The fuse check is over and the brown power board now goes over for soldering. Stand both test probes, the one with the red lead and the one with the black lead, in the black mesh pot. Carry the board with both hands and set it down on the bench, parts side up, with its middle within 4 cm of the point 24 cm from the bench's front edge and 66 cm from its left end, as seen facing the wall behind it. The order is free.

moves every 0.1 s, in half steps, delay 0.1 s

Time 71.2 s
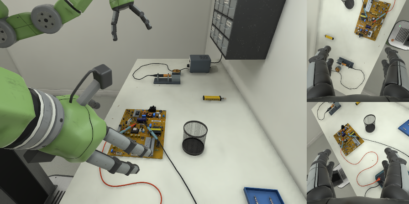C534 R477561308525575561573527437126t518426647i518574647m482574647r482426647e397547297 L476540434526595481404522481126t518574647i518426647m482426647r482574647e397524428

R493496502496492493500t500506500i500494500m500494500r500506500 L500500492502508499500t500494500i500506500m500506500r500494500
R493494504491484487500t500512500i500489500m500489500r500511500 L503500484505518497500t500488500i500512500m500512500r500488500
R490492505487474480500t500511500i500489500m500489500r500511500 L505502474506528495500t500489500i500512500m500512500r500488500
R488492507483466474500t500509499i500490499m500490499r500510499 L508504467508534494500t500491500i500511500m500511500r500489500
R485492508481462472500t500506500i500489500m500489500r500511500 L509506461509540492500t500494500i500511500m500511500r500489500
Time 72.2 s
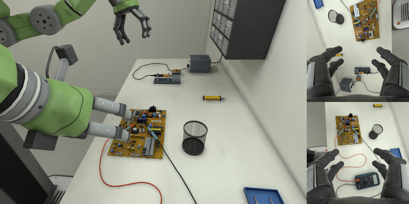C534 R472558311526580554597480484077t518449647i518542644m482542644r482458644e394546301 L481543418523595480413530539076t518550647i518458644m482458644r482542644e401524423

R485490508481458474500t500509497i500488486m500488486r500512486 L510506459509544490500t500491497i500512487m500512487r500488487
R485490508481458474500t500509494i500489491m500489491r500511491 L510506459509544490500t500491493i500511492m500511492r500489492
R485490508481456474500t500509490i500490496m500490496r500510496 L510506459509544490500t500491489i500510496m500510496r500490496
R485490508480456475500t500511487i500490499m500490499r500510499 L510504459509544492500t500489487i500509499m500509499r500491499
R485490510480456475500t500511490i500494499m500494499r500506499 L510504459509544492500t500490490
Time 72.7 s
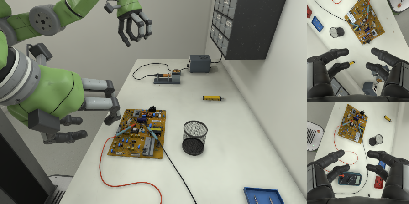C534 R469556313526583550589460521047t518463638i518526631m482526631r482474631e391545303 L484545409522595479434531569046t518536638i518474631m482474631r482526631e403524419

R485490510478456475500t500508495i500495500m500495500r500505500e496494507 L512506460509544490500t500492495i500505500m500505500r500495500e509490484
R485492508480456475500t500506498i500496500m500496500r500504500 L510506459507544490500t500494499i500504500m500504500r500496500
R485490508480456477500t500507499 L510504459507544490500t500495500
R485490508480456477500t500506500 L509506461507544492500t500493500
R485490510480456477500t500505500i500499500m500499500r500501500 L509504461507544490500t500497499i500503499m500503499r500497499
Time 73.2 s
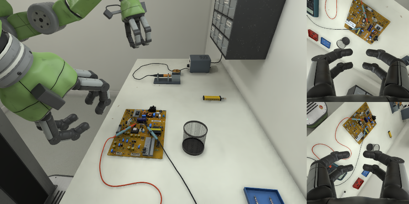C534 R466553315526586544559450563025t518478631i518519631m482519631r482481631e388542306 L488547397520595477473528592025t518523631i518481631m482481631r482519631e406521415

R485490510480456477500t500504500 L510506459507544490500t500493497i500510495m500510495r500490495
R485490508479456479500t500502499i500495498m500495498r500505498 L510504459507544490500t500497500i500501500m500501500r500499500
R485490508479454479500t500501500i500499500m500499500r500501500 L510506459507544490500t500496499i500504498m500504498r500496498
R485490508481454480500t500501500i500501500m500501500r500499500 L512506460507544490500t500500501i500495502m500495502r500505502
R485490510480454482500i500502501m500502501r500498501 L510506459507544490500
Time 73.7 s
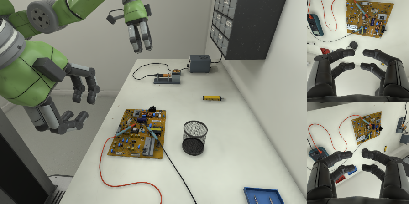C534 R463552317526588539523455586019t518481630i518516630m482516630r482484630e384539308 L491548387519595476509522597015t518517629i518486629m482486629r482514629e408520411

R485490510480454482500 L510504459507544490500t500501501i500496502m500496502r500504502
R485490510480454482500 L510504459507544490500
R485490508480454482500 L509504461507544490500
R485490508478454481500 L509506461506544487500
R485490508480454484500 L509506461505544489500
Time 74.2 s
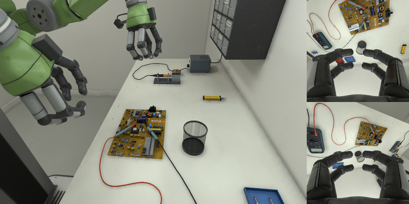C534 R459549319526591533474473593020t518482630i518518631m482518631r482482631e379535312 L495550376518595475552512584020t518518630i518482631m482482631r482518631e412518406

R485490510480452484500 L510506459505544489500
R485490510480452484500 L512504460505544489500
R485490508479454486500 L511504464505540489500
R485492508482460489500e496494507 L507502469505536489500e511484484
R488494507486468490500e501502504 L505504476505528491500
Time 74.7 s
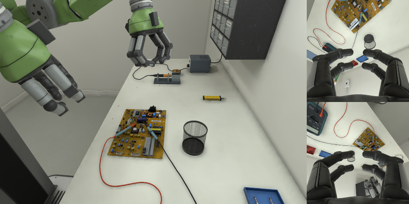C534 R456547321526592528439493579020t518482630i518518631m482518631r482482631e376532314 L498552366516595474578504562020t518518630i518482631m482482631r482518631e416515402

R492494506490476493500e503506503 L503502482502520494500
R494496505495486496500
L499498498
hold
hold
hold
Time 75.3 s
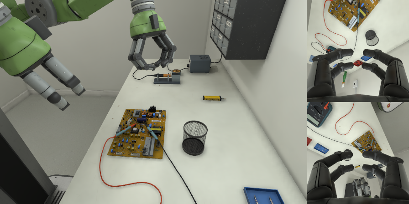C534 R455547321526593527428500570020t518482630i518518631m482518631r482482631e376532314 L499552363516595473585500552020t518518630i518482631m482482631r482518631e417514400

hold
R496498501 L495498503
L495496503
R496498501
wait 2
R498498501
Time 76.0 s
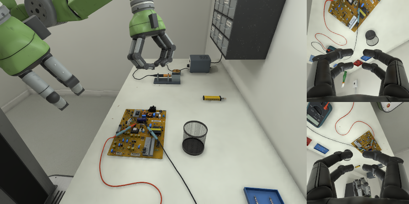C534 R455546321526593527428500570020t518482630i518518631m482518631r482482631e375532314 L498552363516595473585500553020t518518630i518482631m482482631r482518631e417514400

R498500501 L498502501
R498506501e502508501 L498508501e502506501
R498518501e502518501 L498518501e502516499
R498528501e502530499 L498526501e502528499
R498536501e504540499 L498536501e502538499
R498544501e502546499 L498544501e502544501
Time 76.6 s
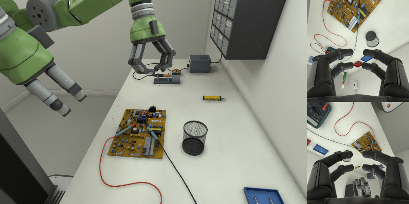C534 R455551321526593527428500570020t518482630i518518631m482518631r482482631e375536314 L498557363516595473585500553020t518518630i518482631m482482631r482518631e417517400

R498552501e502552501 L498552501e502548501
R498554501e502554501 L498554501e502550501
R496550501e502552501 L496550501e502550499
R496548501e502550501 L496548501e502548499
R498546501e502548499 L496546501e502548499
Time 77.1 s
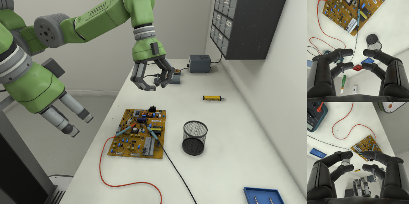C534 R455564321526593527428500570020t518482630i518518631m482518631r482482631e375549314 L498570363516595473585500553020t518518630i518482631m482482631r482518631e416529400

R498544501e504546499 L498544501e504546499
R498544499e504546499 L498544501e504546499
R498544499e504546499 L498546501e502546499
R498546501e502546499 L498546501e502546499
R498546501e502546501 L498544501e502544499
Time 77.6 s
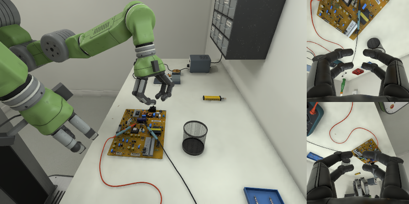C534 R455576321526593527428500570020t518482630i518518631m482518631r482482631e375561314 L498582363516595473585500553020t518518630i518482631m482482631r482518631e416542400

R498542501e502544501 L498542501e502542499
R498540501e504544499 L498542501e502542499
R498542501e504546499 L498544501e502544499
R498544501e502546499 L498544501e502544499
R498542501e502544499 L498542501e502544499
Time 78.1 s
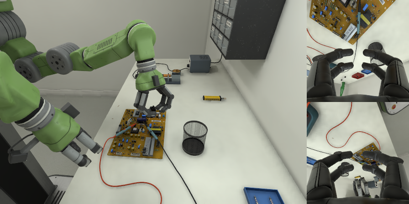C534 R455588322526593527428500570020t518482630i518518631m482518631r482482631e375573314 L498594363516595473585500553020t518518630i518482631m482482631r482518631e416553400

R498544501e502544501 L498542499e502544499
R498542499e502544499 L498540501e502542499
R498540499e502542499 L498538501e502540499
R498540499e502542499 L498540501e502542499
R498542501e502542501 L498542499e502542499
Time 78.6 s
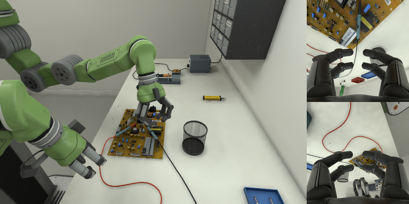C534 R455599321526593527428500570020t518482630i518518631m482518631r482482631e375584314 L498605363516595473585500553020t518518630i518482631m482482631r482518631e416565400

R498540501e502542501 L498540499e502540499
R498534501e504538499 L498534501e502536499
R498526501e506532500 L498526501e504532499
R498516501e504520499 L498514501e504522499
L498504501e502508499
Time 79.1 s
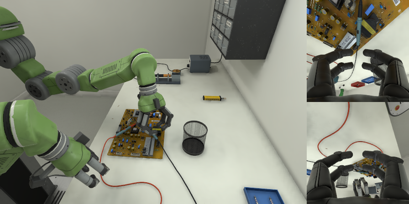C534 R454608322526593527428500570020t518482630i518518631m482518631r482482631e375594314 L498614363516595473585500553020t518518630i518482631m482482631r482518631e417575400

hold
hold
Re504502499 Le504500499
hold
L498504499500502500500
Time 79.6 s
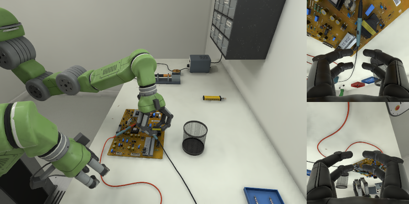C534 R454609321526593527428500570020t518482630i518518631m482518631r482482631e376595314 L498614363516595473585500553020t518518630i518482631m482482631r482518631e417576400

L499518496
L502534492501504498500
L503542490
L502542492
L499536496500502500500
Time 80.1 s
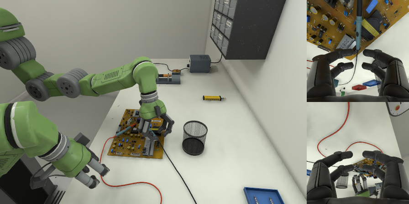C534 R454609322526593527428500570020t518482630i518518631m482518631r482482631e376595314 L499621362516595473586500551020t518518630i518482631m482482631r482518631e417579400

L498526499
L498512501
hold
L498502501
hold
Lt500496500i500502501m500503500r500497500
Lt500494500i500504501m500505500r500495500
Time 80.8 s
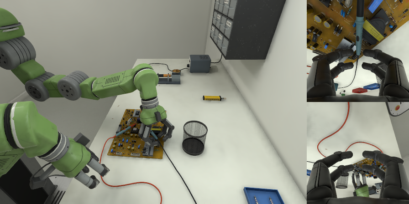C534 R454609321526593527428500570020t518482630i518518631m482518631r482482631e376595314 L499626361516595474587500550019t518518630i518483630m482482631r482518631e417581399

Lm500505500r500495500
Lt500497500i500504501m500505500r500495500
Lt500497500i500504501m500505500r500495500
Li500504501m500505500r500495500
Lt500497500i500504501m500505500r500495500
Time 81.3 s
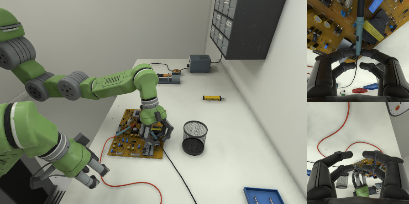C534 R454609321526593527428500570020t518482630i518518631m482518631r482482631e376595314 L499626361516595474587500550007t518512630i518488630m482489631r482511631e417581399

Lt500502500i500499501m500505500r500495500
Lt500500499i500501500m500502499r500498499
Lt500497498i500504498m500504497r500496497
Lt500495497i500507497m500506495r500494495
Lm500505496r500495496
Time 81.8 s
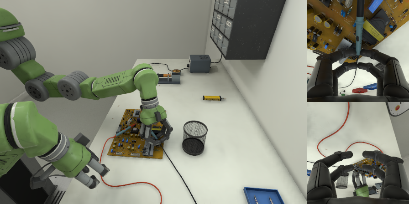C534 R454609321526593527428500570020t518482630i518518631m482518631r482482631e376595314 L499626361515595474587500550006t518511630i518489630m482493630r482507630e417581399

Lt500496499m500506497r500494497
Lt500496498
hold
L498496501t500496498i500507497
L498478501499496498500
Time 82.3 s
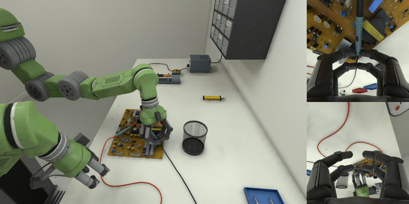C534 R454609321526593527428500570020t518482630i518518631m482518631r482482631e376595314 L499626361516595474587500550004t518510630i518490629m482494630r482506630e417581399

L498454501500492494500
L502432501498486485500
L504422499498480479500i500506498
L509420498496472470500t500498500i500504499m500503499r500497499
L513420498492464462500i500503499
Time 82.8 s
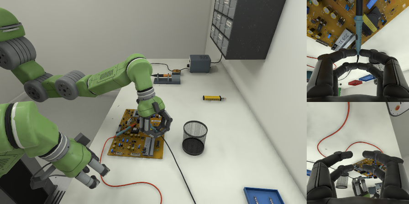C534 R455609322526593527428500570020t518482630i518518631m482518631r482482631e376595314 L500614361527593475581492558003t518510630i518491630m482494630r482506630e414581399

L518424497487462459500t500497499i500504498
L520426497485464458500i500505497m500504498r500496498e466530494
L520426497483466458500t500496498i500506497m500505497r500495497e466528494
Re502500499 L520428497479466456500e471530494
L526430497475468455500t500496497i500507495m500506496r500494496
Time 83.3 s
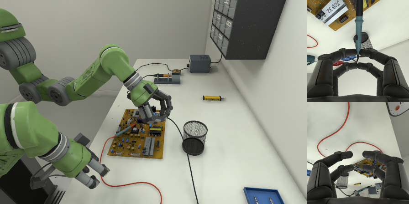C534 R454609321526593527428500570020t518482630i518518631m482518631r482482631e376595314 L506594361564574480553476581003t518510631i518490630m482494630r482506630e405587398

L532434497474472453500
L543440496474476453500t500495497i500508495m500507496r500493496
L554450495472478454500i500508496
L573458494469480456500
L585470494471484456500
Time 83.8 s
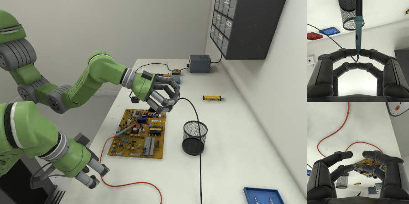C534 R454609322526593527428500570020t518482630i518518631m482518631r482482631e376595314 L517576360591539487522481596003t518509630i518491630m482494630r482506630e402595395

L593482494474488461500
L592494493478492467500
L572500496484496477500
L549504497490498485500
L525502501495500490500
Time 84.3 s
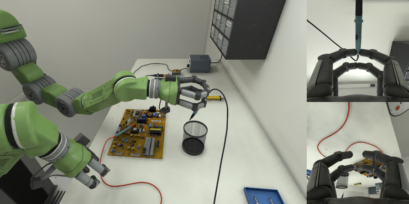C534 R455609321526593527428500570020t518482630i518518631m482518631r482482631e376595314 L539571358599508492509498600003t518509630i518491630m482494630r482506630e412597392

L510500503
Lt500496498i500507496m500506497r500494497
Lt500498499i500505497m500504498r500496498
Li500504498m500503499r500497499
hold
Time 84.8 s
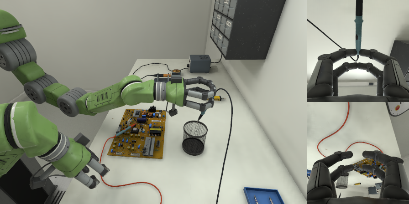C534 R454609321526593527428500570020t518482630i518518631m482518631r482482631e375595314 L543571358600503491509500600003t518509630i518491630m482494630r482506630e414596392

hold
Lt500498499
L498502501
L499522502
L501542504
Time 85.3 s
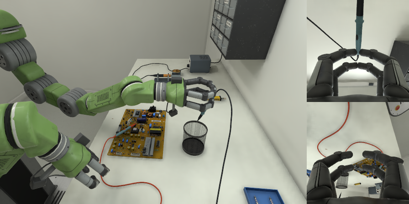C534 R454609321526593527428500570020t518482630i518518631m482518631r482482631e376595314 L543572358600503491509500600003t518510631i518490630m482494630r482506630e414597392

L496556505
L489560503
L485564502
L482560503
L485554502
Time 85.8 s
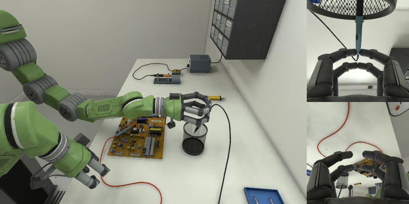C534 R455609321526593527428500570020t518482630i518518631m482518631r482482631e376595314 L542587358600503491509500600003t518510631i518490630m482494630r482506630e411603394

L489550503
L491540502
L493532502
L496514501
hold
